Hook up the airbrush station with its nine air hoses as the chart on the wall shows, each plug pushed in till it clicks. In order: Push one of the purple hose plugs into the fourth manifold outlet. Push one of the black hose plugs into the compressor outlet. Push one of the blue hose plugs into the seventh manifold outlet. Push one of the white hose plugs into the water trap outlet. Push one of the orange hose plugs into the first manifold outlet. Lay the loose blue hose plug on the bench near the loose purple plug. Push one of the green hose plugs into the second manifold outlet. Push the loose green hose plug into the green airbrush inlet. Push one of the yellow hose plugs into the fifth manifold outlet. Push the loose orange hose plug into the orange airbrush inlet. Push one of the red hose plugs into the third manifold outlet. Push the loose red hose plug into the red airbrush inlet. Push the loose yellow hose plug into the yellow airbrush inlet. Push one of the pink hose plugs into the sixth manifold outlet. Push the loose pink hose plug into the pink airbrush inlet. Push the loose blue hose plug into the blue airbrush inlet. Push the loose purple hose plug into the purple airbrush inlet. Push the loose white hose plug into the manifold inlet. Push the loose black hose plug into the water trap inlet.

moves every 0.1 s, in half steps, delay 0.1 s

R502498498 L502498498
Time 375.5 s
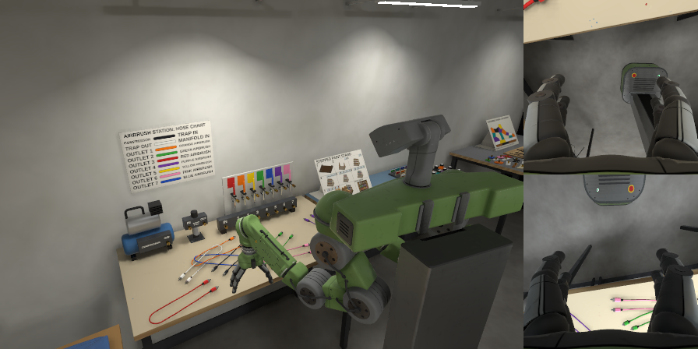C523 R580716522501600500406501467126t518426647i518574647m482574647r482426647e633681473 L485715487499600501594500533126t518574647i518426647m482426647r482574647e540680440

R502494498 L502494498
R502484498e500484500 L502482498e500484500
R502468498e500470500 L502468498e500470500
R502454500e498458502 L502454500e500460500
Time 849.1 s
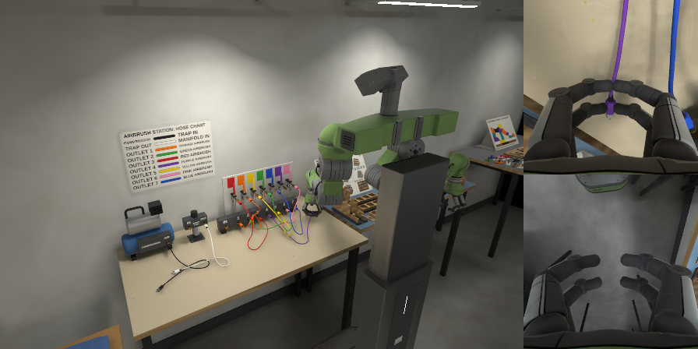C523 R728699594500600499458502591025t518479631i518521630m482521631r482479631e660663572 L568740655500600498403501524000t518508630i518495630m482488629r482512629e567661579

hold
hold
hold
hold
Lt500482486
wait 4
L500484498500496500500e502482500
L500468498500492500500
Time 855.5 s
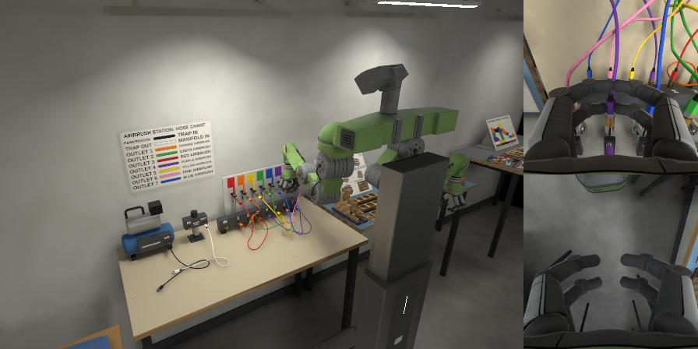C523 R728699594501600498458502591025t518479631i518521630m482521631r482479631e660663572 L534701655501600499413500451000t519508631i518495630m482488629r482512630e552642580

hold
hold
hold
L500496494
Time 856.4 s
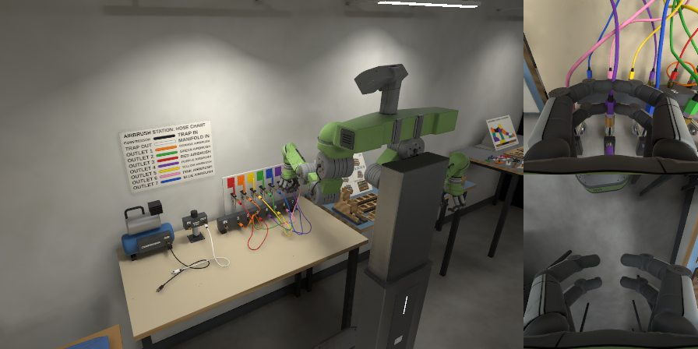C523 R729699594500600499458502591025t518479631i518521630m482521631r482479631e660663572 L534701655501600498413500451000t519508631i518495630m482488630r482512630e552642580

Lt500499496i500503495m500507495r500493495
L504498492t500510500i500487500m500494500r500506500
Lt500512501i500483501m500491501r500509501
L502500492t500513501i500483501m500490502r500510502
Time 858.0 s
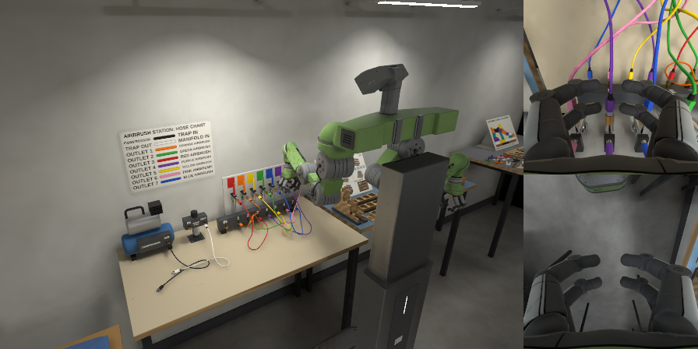C523 R728699594500600499458502591025t518479631i518521630m482521631r482479631e660663572 L535698654501600499413500451025t519521630i518479630m482480630r482520630e552641579

L519460454500492500500
L509468436500484500500
L490482422498474498500
L458498417498466498500e491516442
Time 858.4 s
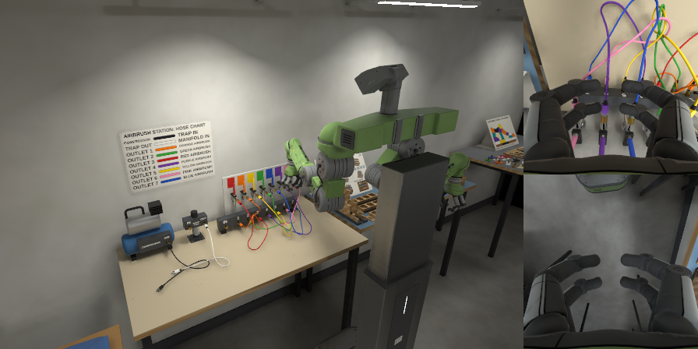C523 R729699594500600498458502591025t518479631i518521630m482521631r482479631e660663572 L537691644500600500417500444025t519521630i518479630m482480630r482520630e555640570

L430508419498460498500
L412512420498458500500
L406510420498458500500
L408512418498460500500
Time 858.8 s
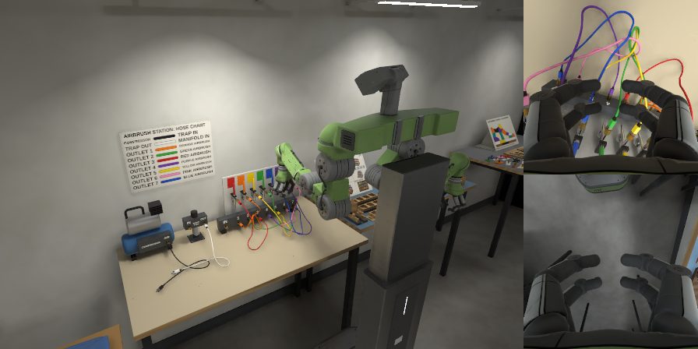C523 R728699594500600499458502591025t518479631i518521630m482521631r482479631e660663572 L522692627501600500437500422025t519521630i518479630m482480630r482520630e552643558

L410512418498460500500
L410510418498458500500
L410510418498458500500
L410510420500460502500
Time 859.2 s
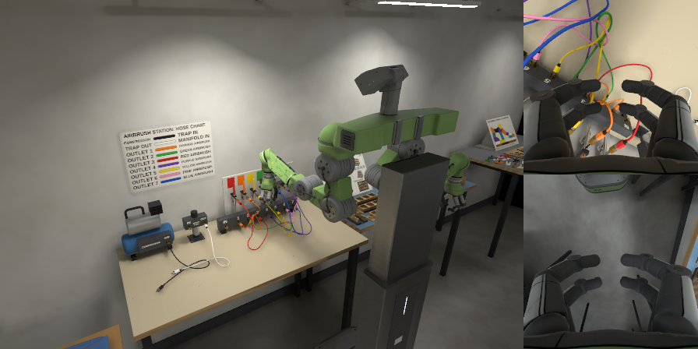C523 R728699594500600499458501591025t518479631i518521630m482521631r482479631e660663572 L502695610502600500464500407025t519521630i518479630m482480630r482520630e547644549

L410512422500460502500
L410510422498460502500
L410510420498460502500
L410510420500460502500
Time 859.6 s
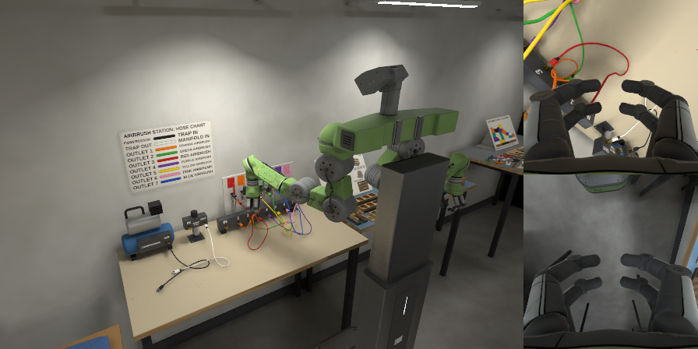C523 R728699594500600499458501591025t518479631i518521630m482521631r482479631e660663572 L480698591502600500497500400025t519521630i518479630m482480630r482520630e539645543

L410508420500460502500
L412514420500460502500
L414522422500460502500
L421536430498460502500
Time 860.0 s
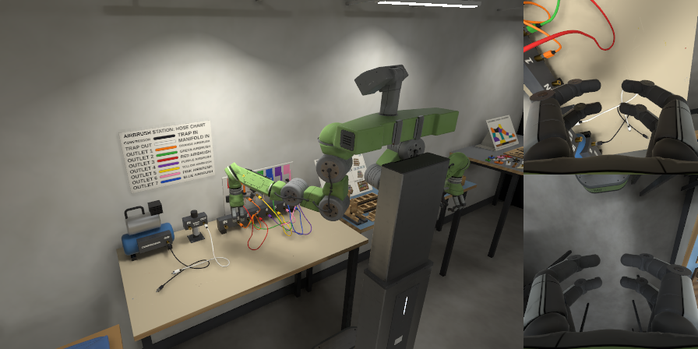C523 R728699594500600499458501591025t518479631i518521630m482521631r482479631e660663572 L463700576502600501524500403025t519521630i518479630m482480630r482520630e531645541

L431550439498462502500
L451546455500472502500
L469534471500482504500
L486518486500490504500
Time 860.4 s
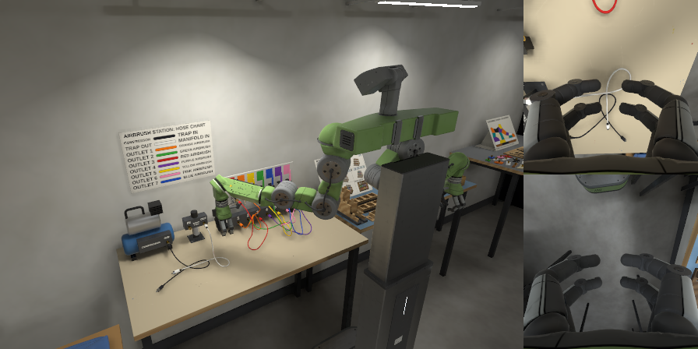C523 R728699594501600499458501591025t518479631i518521630m482521631r482479631e660663572 L449710565503600501546499411025t519521630i518479630m482480630r482520630e521647538

L498504494
hold
hold
hold
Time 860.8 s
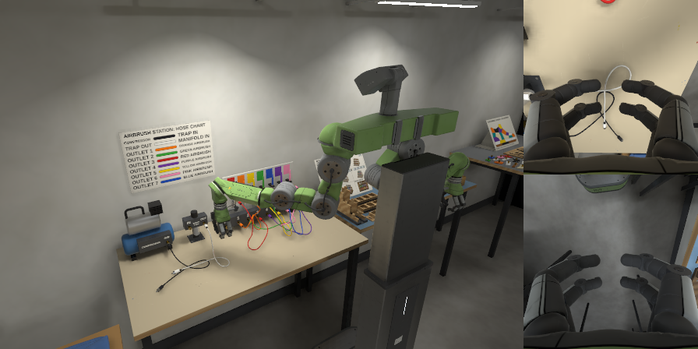C523 R728699594501600499458501591025t518479631i518521630m482521631r482479631e660663572 L448711563501600501549500413025t519521630i518479630m482480630r482520630e520648538

hold
hold
L502500500
hold
L502498500
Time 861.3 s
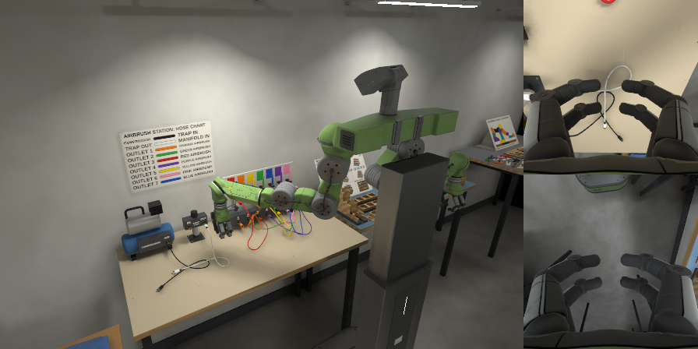C523 R728699594501600499458501591025t518479631i518521630m482521631r482479631e660663572 L448712564501600501549500413025t519521630i518479630m482480630r482520630e520648538

hold
hold
B501501500
B501508500
B502517500
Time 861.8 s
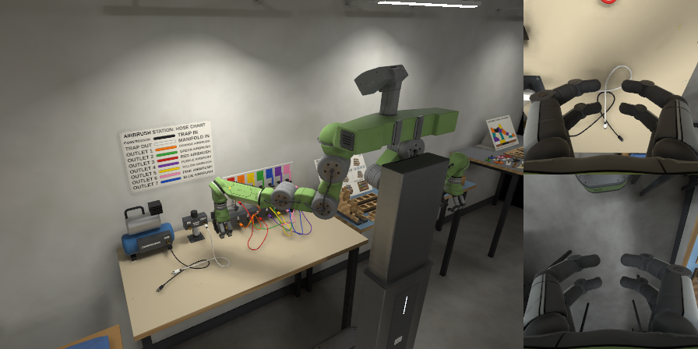C523 R728699594500600499458501591025t518479631i518521630m482521631r482479631e660663572 L448711564501600501549500413025t519521630i518479630m482480630r482520630e520648538

B502528500
B503537500
B504545500
B505551500
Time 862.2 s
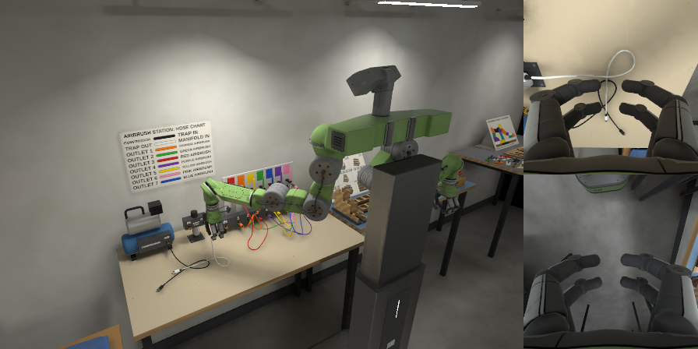C523 R717699588500600498458501591025t518479631i518521630m482521631r482479631e650663567 L436711559501600500549500413025t519521630i518479630m482480630r482520630e510648533

B505555500
B506558500
B506558500
B505558500
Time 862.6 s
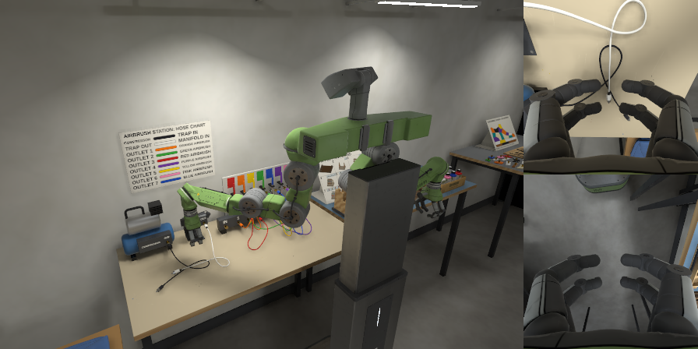C523 R693699578501600499458501591025t518479631i518521630m482521631r482479631e629663558 L413711549501600501549500413025t519521630i518479630m482480630r482520630e489648524

B505555500
B505550500
B504543500
B503535499
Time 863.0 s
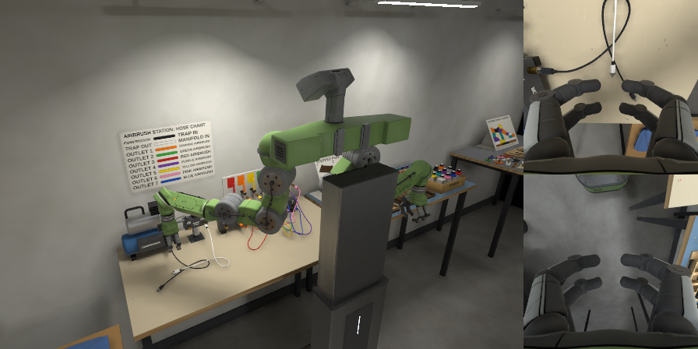C523 R672698569501600499458501591025t518479631i518521630m482521631r482479631e607663548 L391712539501600501549500413025t519521630i518479630m482480630r482520630e467648514

B502525499
B501516500
hold
hold
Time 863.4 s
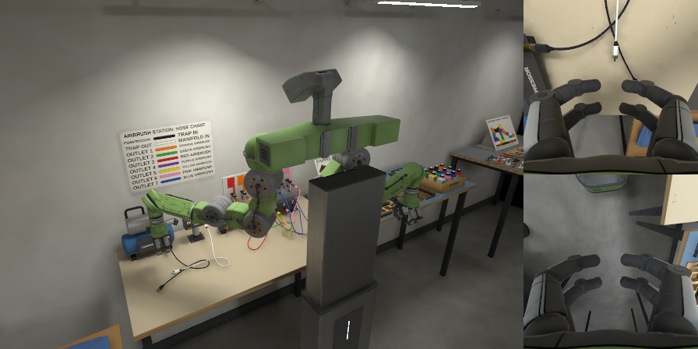C523 R663699565501600499458501591025t518479631i518521630m482521631r482479631e596663544 L383712535501600501549500413025t519521630i518479630m482480630r482520630e456648509

hold
hold
hold
hold
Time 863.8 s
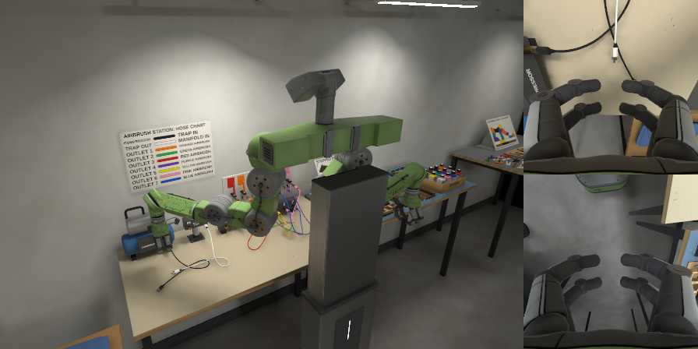C523 R664699565500600499458501591025t518479631i518521630m482521631r482479631e596663543 L384711536501600501549500413025t519521630i518479630m482480630r482520630e456648509

hold
hold
hold
L504498500
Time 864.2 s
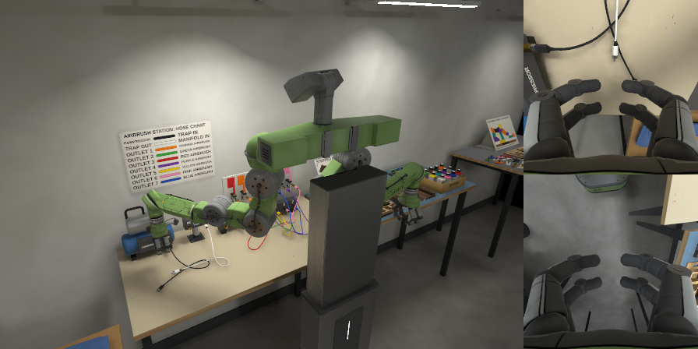C523 R664699565501600499458501591025t518479631i518521630m482521631r482479631e596663543 L383712535501600501549500413025t519521630i518479630m482480630r482520630e456648509

L504510498
L502528496
L502552494
L502570492
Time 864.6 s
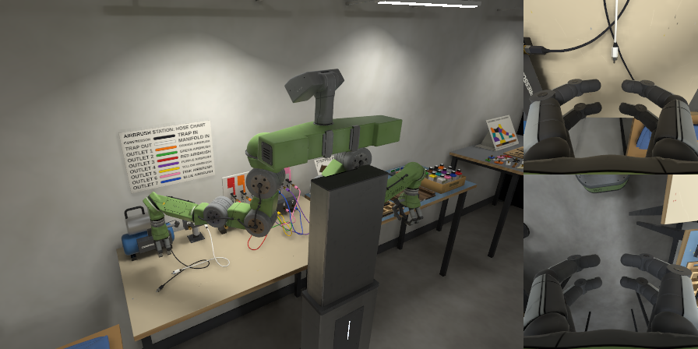C523 R664699565500600499458501591025t518479631i518521630m482521631r482479631e596663543 L384716535501600501549500413025t519521630i518479630m482480630r482520630e456649509

L502580490
L502576492
L504558494
L504538494
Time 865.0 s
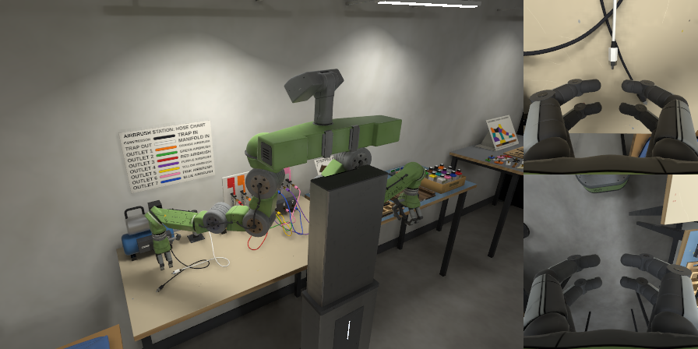C523 R664699565501600499458501591025t518479631i518521630m482521631r482479631e596663543 L384733534502600500549500413025t519521630i518479630m482480630r482520630e455656509

L502518496
hold
hold
hold
hold
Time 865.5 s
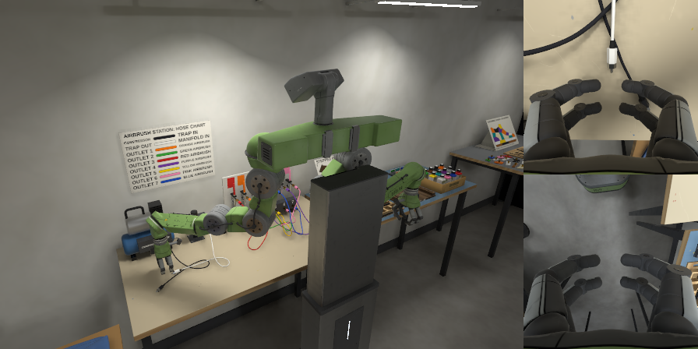C523 R664699565501600499458501591025t518479631i518521630m482521631r482479631e596663543 L384736533501600501549500413025t519521630i518479630m482480630r482520630e455658509

L502498498
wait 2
L496506494500498500500
L490516490
L486528488
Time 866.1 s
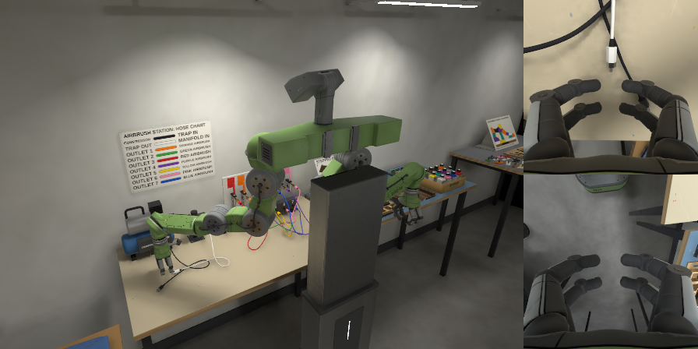C523 R664699565501600499458501591025t518479631i518521630m482521631r482479631e596663543 L383737532501600501550500413025t519521630i518479630m482480630r482520630e455658508

L486538490
L492538494
L502530500
L514520506
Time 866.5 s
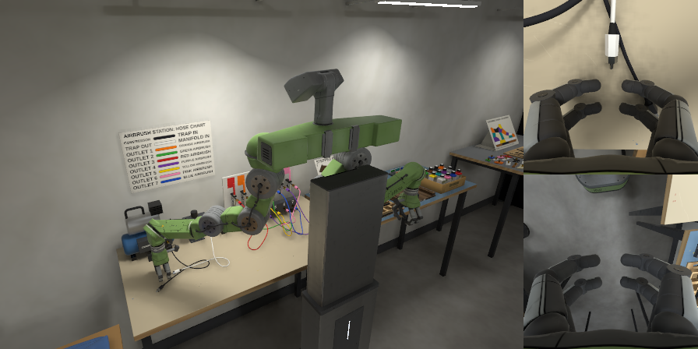C523 R664699565501600499458501591025t518479631i518521630m482521631r482479631e596663543 L381745531502600501550500413025t519521630i518479630m482480630r482520630e451659509

L520508508
L526502511
L528498515
L528500515
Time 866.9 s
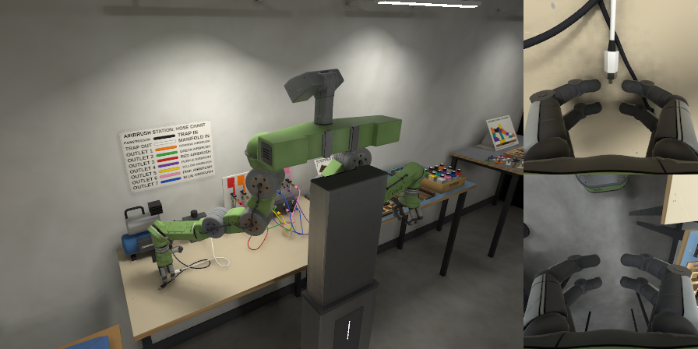C523 R664699565501600499458501591025t518479631i518521630m482521631r482479631e596663543 L385747533501600501550500413025t519521630i518479630m482480630r482520630e454661509

L528500513t500499500
L526500513
L526500515
L528500515
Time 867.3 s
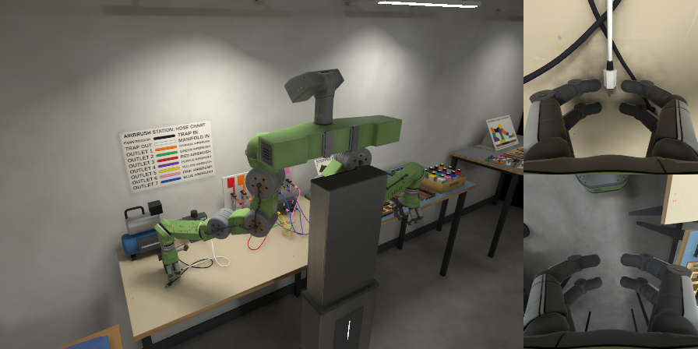C523 R664699565501600499458502591025t518479631i518521630m482521631r482479631e596663543 L390747536501600500550500413025t519520630i518479630m482480630r482520630e459663509

L528500513
L528500513t500500501
L526500513t500498500i500502500m500503500r500497500
L520500508t500496500i500505500m500505500r500495500
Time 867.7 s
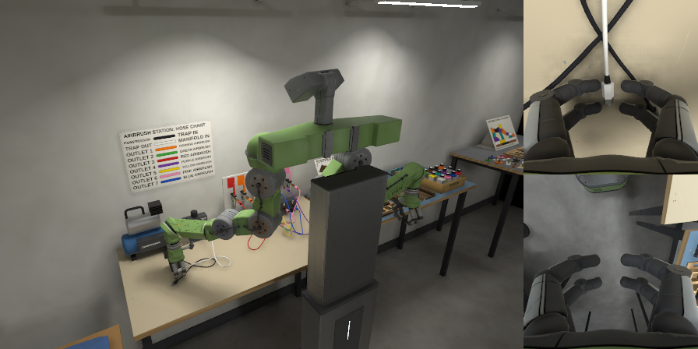C523 R664699565501600499458501591025t518479631i518521630m482521631r482479631e596663543 L396747539501600501550500413024t519520631i518479630m482480630r482520630e463664509

L512500506t500496500
Lt500496500i500505500m500505500r500495500
Li500505500m500505500r500495500
Lt500497500i500505500m500505500r500495500
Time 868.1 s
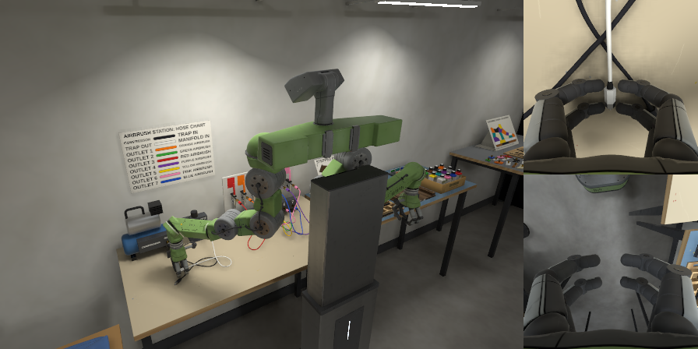C523 R664699565501600499458501591025t518479631i518521630m482521631r482479631e596663543 L398747541501600500549500413015t519516630i518484630m482485630r482515630e465664510

Lt500497500i500505500m500505500r500495500
Lt500499500i500499500m500499500r500501500
Lt500494496i500511494m500511494r500489494
Lt500487491i500521486m500521486r500479486
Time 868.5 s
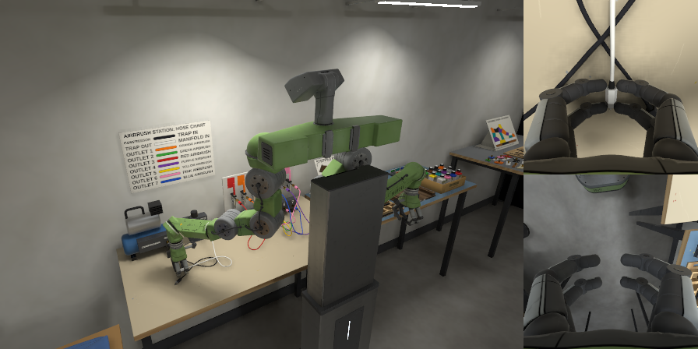C523 R664699565500600499458501591025t518479631i518521630m482521631r482479631e596663543 L398747541501600501550500413012t519514631i518487631m482487631r482513631e465664510

Lt500482488i500527480m500527480r500473480
Lt500485491i500523485m500519487r500480487
Lt500490495i500515491m500516490r500484490
Lt500494498i500511495m500512493r500488493
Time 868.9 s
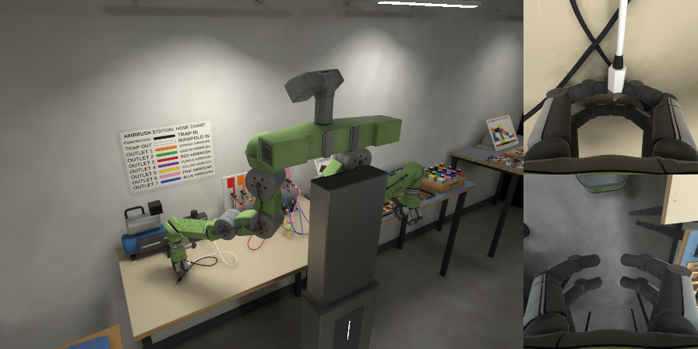C523 R664699565501600499458501591025t518479631i518521630m482521631r482479631e596663543 L398748541501600501550500413000t519507626i518496626m482496627r482505627e465664510

L502494498t500495499i500508496m500510495r500490495
L502488498t500493497i500511494m500513493r500487493
L500500498t500498503i500501503m500502503r500498503
L500506500i500502503r500497502
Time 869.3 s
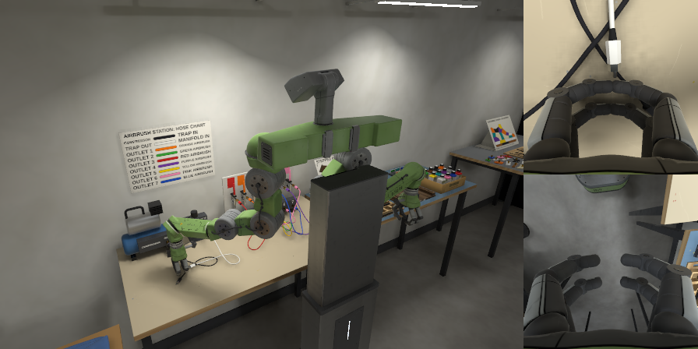C523 R664699565501600499458501591025t518479631i518521630m482521631r482479631e596663543 L398746541501600501550500413000t519507628i518496628m482495628r482505629e466664509

Lt500497502m500504501r500496501
Lt500495500i500505500m500506499r500494499
Lt500494499
Lt500502498i500496498m500497498r500503498
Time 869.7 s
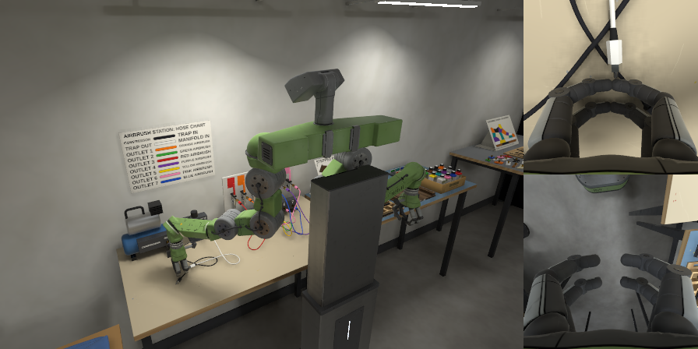C523 R664699565500600499458501591025t518479631i518521630m482521631r482479631e596663543 L398747541501600501550500413000t519507632i518495632m482494632r482506633e465664510

L500500498t500509498i500490498m500491498r500509498
L500494498t500517498i500485498m500486498r500514498
L500486500t500518500
L502480500t500508500m500492500
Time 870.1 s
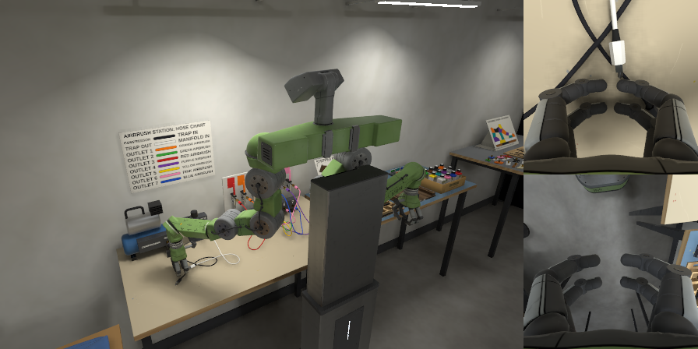C523 R664699565501600499458502591025t518479631i518521630m482521631r482479631e596663543 L398746541501600501550500413017t519518630i518485630m482485631r482515631e465664509

L504478498t499500500
L502476498t500496500
L500476498
L500476498
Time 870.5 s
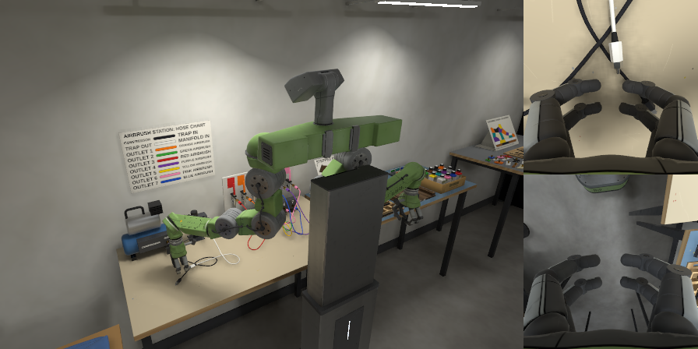C523 R664699565501600499458501591025t518479631i518521630m482521631r482479631e596663543 L398742541501600501549500413026t518521631i518479630m482480631r482520631e466662509

L500478498
L500480500
L502488500
L502492498
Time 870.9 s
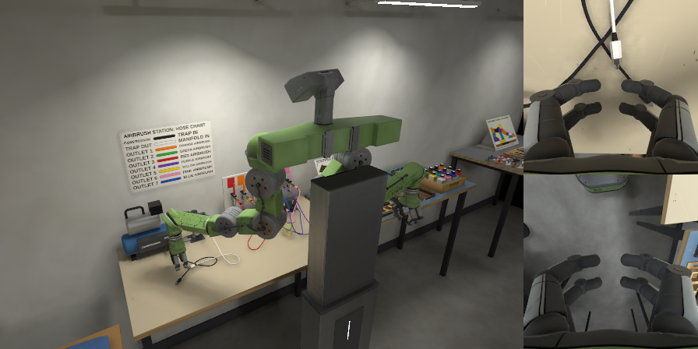C523 R664699565501600499458501591025t518479631i518521630m482521631r482479631e596663543 L398737541501600501550500413025t519521631i518479630m482480631r482520631e467661509

hold
hold
hold
L500488500
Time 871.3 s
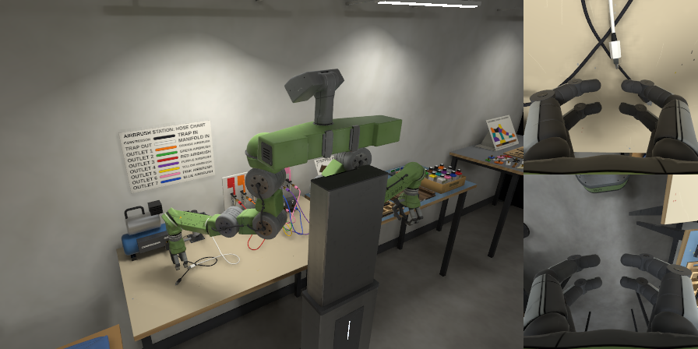C523 R664699565501600499458501591025t518479631i518521630m482521631r482479631e596663543 L398737541501600501550500413025t519521631i518479630m482480631r482520631e467660509

L502476500
L510458502500496500500
L522442506500492500500
L542434519500488500500
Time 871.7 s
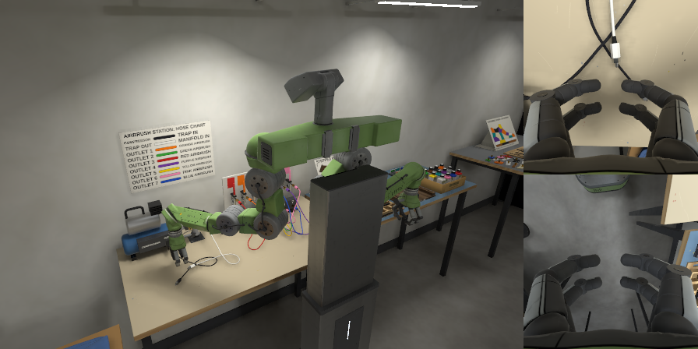C523 R664699565501600499458502591025t518479631i518521630m482521631r482479631e596663543 L400728542501600501552500415025t519520631i518479630m482480631r482520631e469658508

L559438529500486498500e540484497
L561462531500486498500e538500497
L552492525500488498500
L532528515500492498500
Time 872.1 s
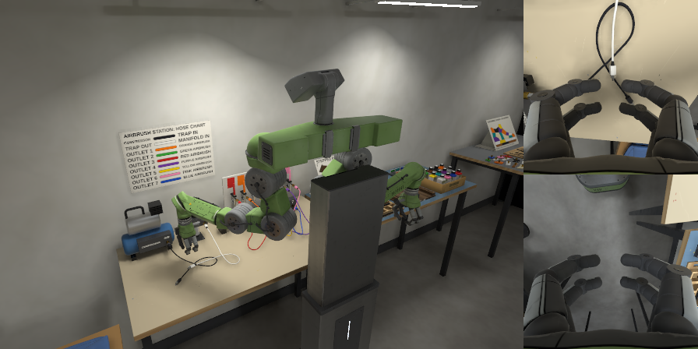C523 R664699565500600499458501591025t518479631i518521630m482521631r482479631e596663543 L412720548500600501560501420025t519520631i518479630m482480631r482520631e478657507

L512552506500496498500
L504564500
L500560500
L500544500
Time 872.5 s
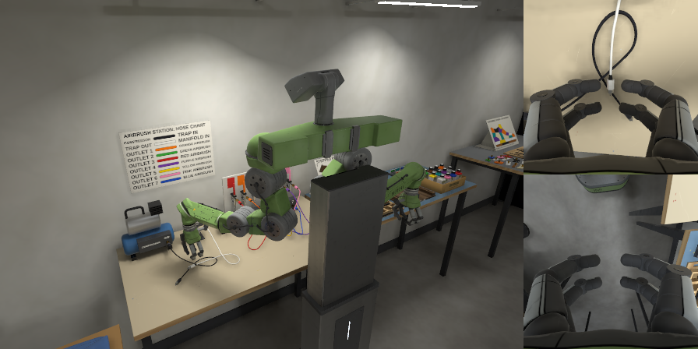C523 R664699565500600499458501591025t518479631i518521630m482521631r482479631e596663543 L414731549502600501562500421025t519520631i518479630m482480631r482520631e478660508

L502528498
hold
L502502498
L502500498
